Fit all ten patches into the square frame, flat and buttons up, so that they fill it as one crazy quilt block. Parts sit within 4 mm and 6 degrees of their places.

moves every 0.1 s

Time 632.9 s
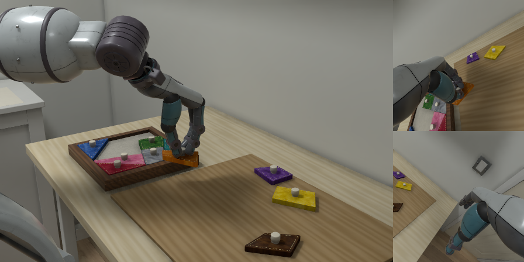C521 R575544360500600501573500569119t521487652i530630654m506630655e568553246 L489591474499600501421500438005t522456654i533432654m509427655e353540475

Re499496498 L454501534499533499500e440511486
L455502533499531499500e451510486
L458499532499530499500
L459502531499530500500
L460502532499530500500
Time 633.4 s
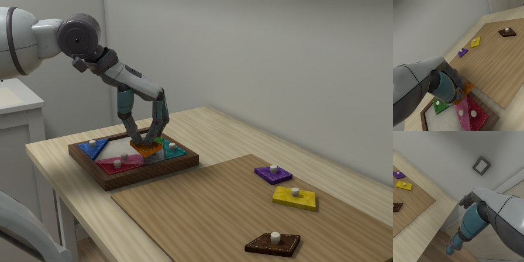C521 R575544359500600501573500569119t521487652i530630654m506630655e568552246 L467591490500600501401500488005t522456654i533432654m509427655e330545468

L461501532499530500500e489518496
L460501531499530501500
L464503528499528501500
L469505524499524501500
L479511517499517501500
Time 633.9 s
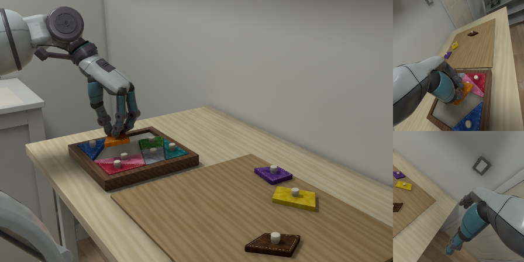C521 R575544360500600501573500569119t521487652i530630654m506630655e568552246 L450591504501600500406501533005t522456654i533432654m509427655e327551467

L487513510500510501500
L494512504
L498506502500501501500
hold
L500501500
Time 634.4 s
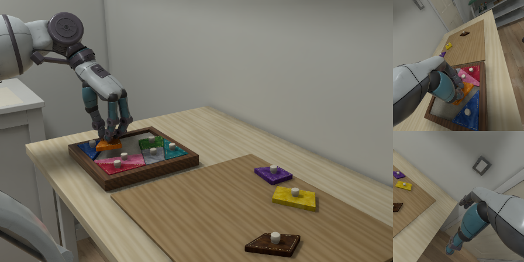C521 R575544360500600501573500569119t521487652i530630654m506630655e568552246 L445596507501600500411501545005t522456654i533432654m509427655e328553468

L500501500
hold
Lt498494498
L499501500
L497504499
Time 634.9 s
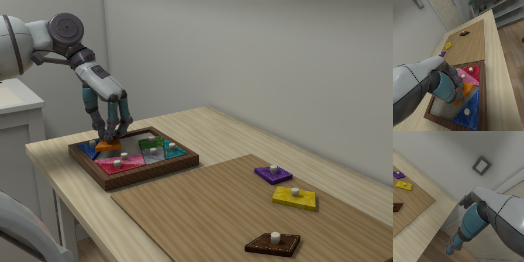C521 R575544360500600500573500569119t521487652i530630654m506630655e568552246 L445596507500600500410500545005t521455653i533432654m509427655e328553468

L496508498500499500500
L497510498
L499510499
L500508500
L500507500e500499500
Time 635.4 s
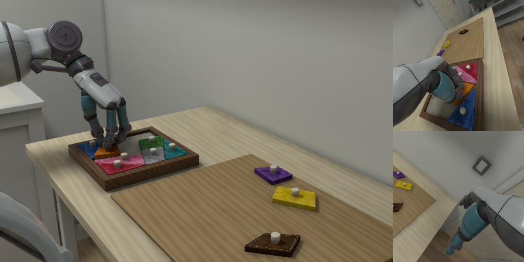C521 R575544360500600500573500569119t521487652i530630654m506630655e568552246 L444601507500600500410500544005t521455653i533432654m509427655e326555467

L499506499e498498499
L498505498
L498504497
L498503497
L498502498
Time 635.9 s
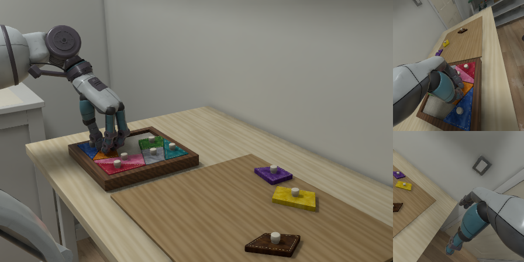C521 R575544360500600500573500569119t521487652i530630654m506630655e568552246 L443603506500600500410500544005t521455653i533432654m509427655e325554466

L499502499
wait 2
L500501499t499496499
L500500499t500498499m500502499
Lt500501500m500499500
Li500499500
Lt500501500i500498500m500499500
L499499500t500501500m500499500
L499493499t500502500i500497500m500498500
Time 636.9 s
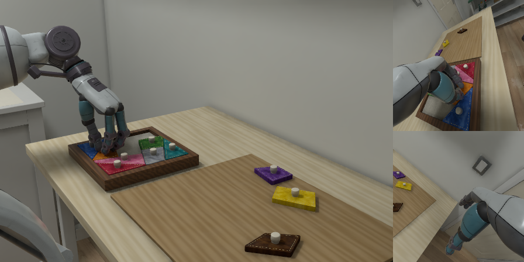C521 R575544360500600500573500569119t521487652i530630654m506630655e568552246 L443603505500600500410500544008t521457653i533432654m509426655e324555466

L501485498t500505500i500492501m500494500
L510478495t500508500i500489501m500491500
L522476491t500510500i500487501m500490500
L539482483i500491500m500494500e526493511
L551491476t501504500m500498500e533494513
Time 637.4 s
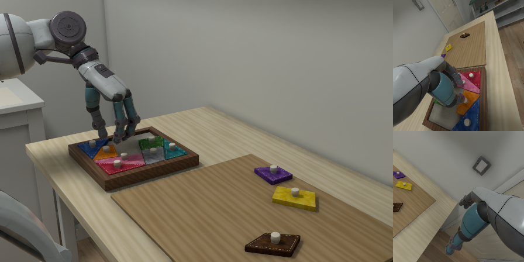C521 R575544360500600500573500569119t521487652i530630654m506630655e568552246 L451594502500600500410500544031t521467653i533417655m509415655e330552468

L560497472e540496514
L562499471e543498513
L562499471e546498512
L561499471e549499511
L560499472500501499500e550498509
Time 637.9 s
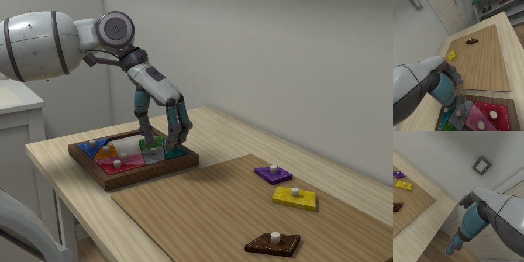C521 R575544360500600500573500569119t521487652i530630654m506630655e568552246 L478593488499600500410500544033t522468653i533416655m509415655e352551475

L560499472e551497507
L559500473e550497504
L559501472e552499502
L561501473e554498499
L562501472e558498497
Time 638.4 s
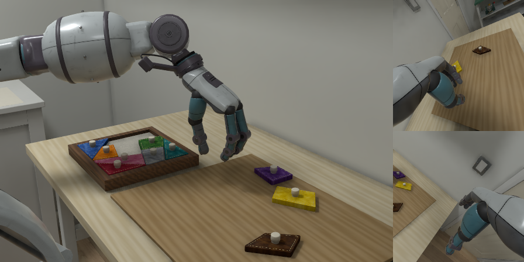C521 R575544360500600500573500569119t521487652i530630654m506630655e568552246 L511593472500600499411500545033t522468653i533416655m509415655e379549476

L563499472e559496494
L561500472e558497491
L557502474501500499500e554498489
L549507478e547501488
L536513483e533505491
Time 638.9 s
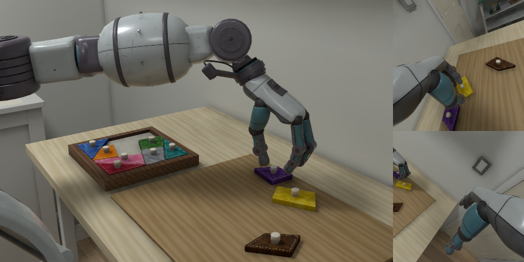C521 R575544359500600500573500569119t521487652i530630654m506630655e568552246 L539593460499600500411500545033t522468653i533416655m509415655e408548471

L524516489e523507493
L512515495e510508497
L505508499
hold
L499501501
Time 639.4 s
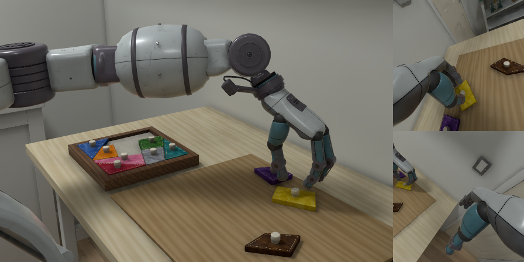C521 R575544360500600500573500569119t521487652i530630654m506630655e568552246 L548599456500600500411500545033t522468653i533416655m509415655e414551469

hold
L500501500500501500500
hold
L500500500
hold
L500501500t500495500i500504500m500505500
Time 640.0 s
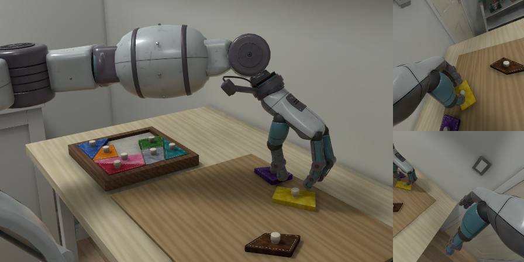C521 R575544360500600500573500569119t521487652i530630654m506630655e568552246 L548599456500600500411500546033t522468653i533416655m509415655e414551470

L500505500t500493500i500505500m500506500
L501510500i500505500m500506500
L501514500t500495500i500505500m500506500
L501514500t500496500i500505500m500506500
L500511500t500496500i500505500m500506500
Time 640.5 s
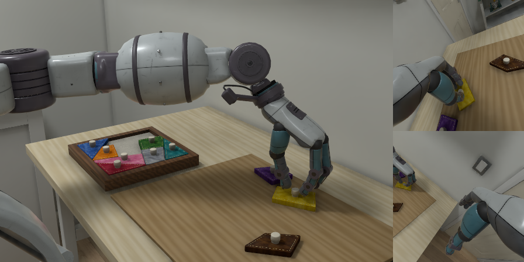C521 R575544360500600500573500569119t521487652i530630654m506630655e568552246 L548604456500600500411500546017t522461653i533423655m509424655e414554469

L500506500t500495500i500506500m500506499
L500503500t499495500i500506500m500506500
Lt499495500i500506500m500506500
Lt499500500i500506500m500500499
Li500506500m500499499
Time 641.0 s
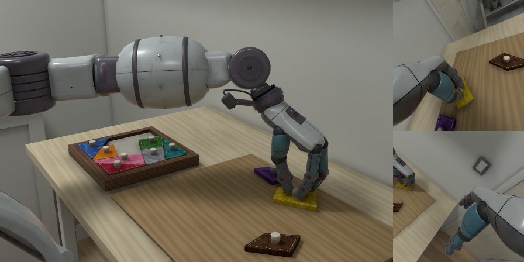C521 R575544359500600501573500569119t521487652i530630654m506630655e568552246 L548606456500600500411500545007t522457654i534431655m509430656e414555469

Lt500494498i500502499m500504498
Lt501492498
Lt501493498i500499499
hold
hold
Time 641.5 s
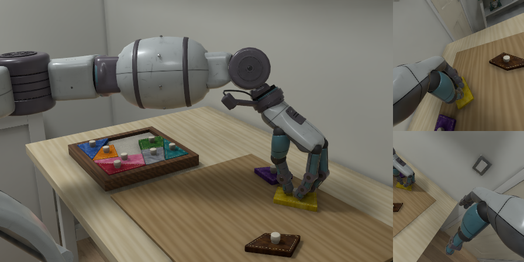C521 R575544360500600500573500569119t521487652i530630654m506630655e568552246 L548606456500600500411500546005t522456653i534431655m509430655e414555469

L499493500t500495499i499502499
L498485501500499500500e498488501
L495474503500496500500
L490468506500492500500
L477470513500484500500
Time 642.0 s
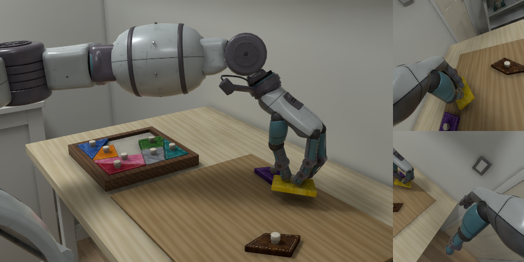C521 R575544359500600501573500569119t521487652i530630654m506630655e568552246 L546597457500600500409500541005t522456654i534431655m509430655e411549470

L465475523500476500500e453474512
L456486529500470500500e443475512
L453493530499469500500t500494498e442479509
L453500530499468500500e445484506
Re500498500 L454500530500468500500e450483502
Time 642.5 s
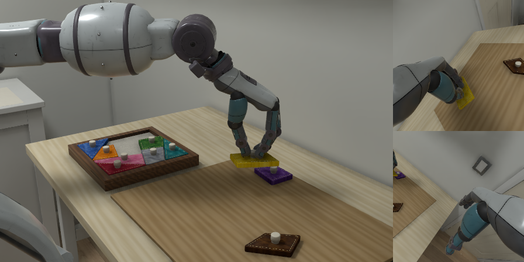C521 R575544360500600501573500569119t521487652i530630654m506630655e568553246 L527590469500600500400500498005t522456654i534431655m509430655e385538476

L453502530500468500500
L453500530500468500500
L452501530500467501500e463492498
L453500530500467501500e467491497
L453499530500468501500e471495497
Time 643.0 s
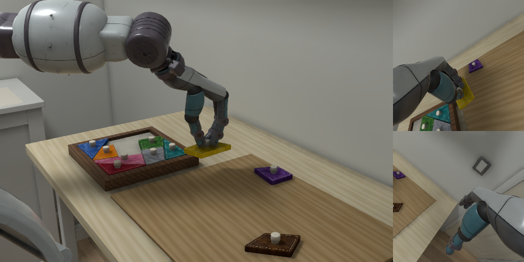C521 R575544360500600501573500569119t521487652i530630654m506630655e568552245 L504591484501600499417501444005t522456653i534431655m509430655e364533475

Re501502503 L452501530500468501500e474499496
L453500531501467502500e477496497
L453499530501467501500e481495497
L453500529500468502500e484498497
L454498530500468502500e484499497
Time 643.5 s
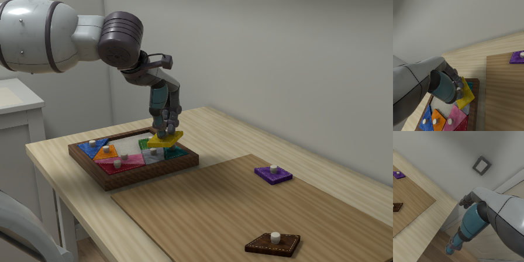C521 R575544359500600501573500569119t521487652i530630654m506630655e568552246 L477590501502600500465501406005t522456653i534431655m509430655e351533473

L457499529500470502500e488497497
L460502526500472502500e492498498
L466504522500476502500
L472507518500481502500
L482512512500488501500
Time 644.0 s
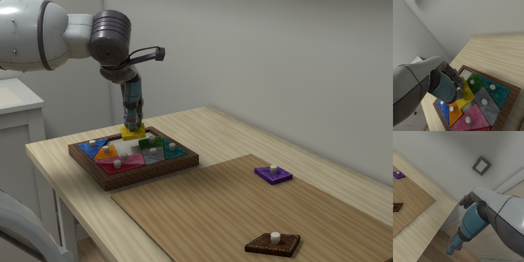C521 R575544360500600501573500569119t521487652i530630654m506630655e568552246 L458591514501600500510500400005t522456653i534431655m509430655e345533472

L491513507500493501500
L497510502t499495499
L500505500
hold
hold
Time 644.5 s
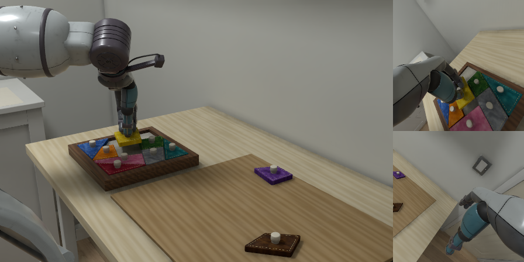C521 R575544360500600500573500569119t521487652i530630654m506630655e568552246 L456595515500600500516500401005t522456654i534431654m509430655e345535473

hold
L501501497501500503500
L501503494501501505500
L502504492502502506500
L501505493502502506500e510494502
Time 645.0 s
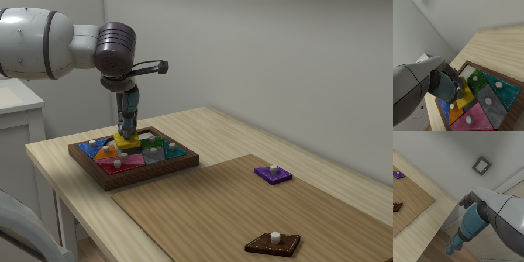C521 R575544360500600500573500569119t521487652i530630654m506630655e568552246 L456597513494600502514503401005t522456654i534431654m509430655e348535473

L503507495502501508500
L503508497502500509500
L503508498
L502506499
L502503499500500501500
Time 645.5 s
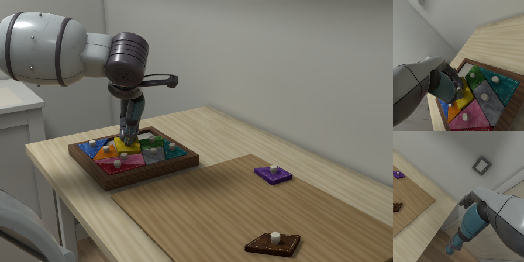C521 R575544360500600500573500569119t521487652i530630654m506630655e568553246 L457600512485599505514507401005t522456654i534431654m509430655e354533474

L502501499500500500500
L502502499500500498500
L499504500499500496500
L497505501498500493500
L495504502497500491500
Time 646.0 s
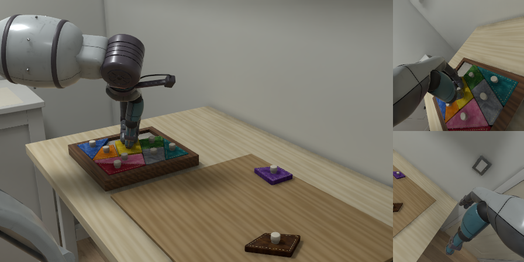C521 R575544360500600501573500569119t521487652i530630654m506630655e568552246 L457601512490599503514505401005t522456654i534431655m509430655e352535474

L496504501497500491500
L497503500498500492500
L499504499
L499503500
hold
L500502500
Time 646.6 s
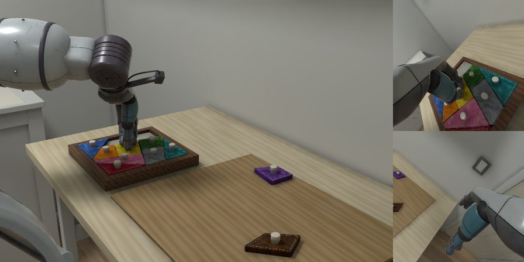C521 R575544359500600501573500569119t521487652i530630654m506630655e568552246 L456603512500600501514501401005t522456654i534431654m509430655e345538473

hold
Lt499494499
Lt499494498
Lt500497499i500501500m500502499
L501501500t501500500i500501500m500501500
L501500500t500501500i500499500m500499500
Lt500501500
Lt500501500i500498500m500498500
Lt500501500i500498500m500498500
L500497500t500505500i500494500m500494500
L499490500t500507500i500489500m500490500
L502482496500501500500t500509500i500489500m500488500e500490499
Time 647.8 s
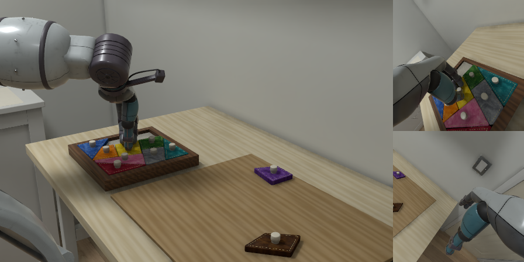C521 R575544360500600500573500569119t521487652i530630654m506630655e568552246 L456602512500600501514501401014t522460654i534426655m509425655e345537473

L508476489500503500500t500508500i500491500e502486499
L518479477500506500500t500505499e510488502
L528486464500508500500e517492503
L536495455499510500500e525495504
L541498451499511500500e531494505
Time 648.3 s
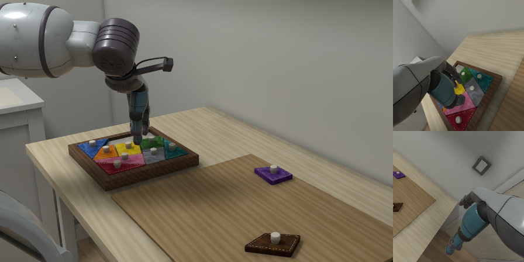C521 R575544359500600500573500569119t521487652i530630654m506630655e568552246 L464593501500600501505501400033t522469653i534415655m509415655e351532473

L541500450500512500500e534496505
L541499450500512500500e536496505
L541500450499512500500e538496502
L542501449499512500500e541495502
L542501448499512500500e543495500
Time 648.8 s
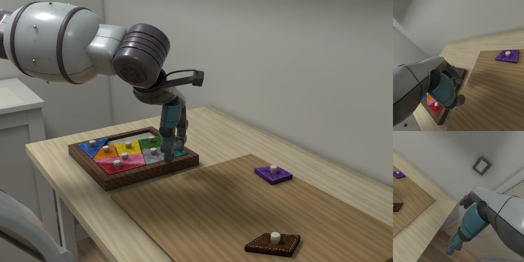C521 R575544360500600500573500569119t521487652i530630654m506630655e568552246 L487593473500600500482500402034t522469653i534415655m509415655e371530475

L541501448500512500500e544496498
L541499449500512500500e545496497
L542499449500512499500e546497495
L541499450499512499500e545496493
L540500451499512500500e546498491
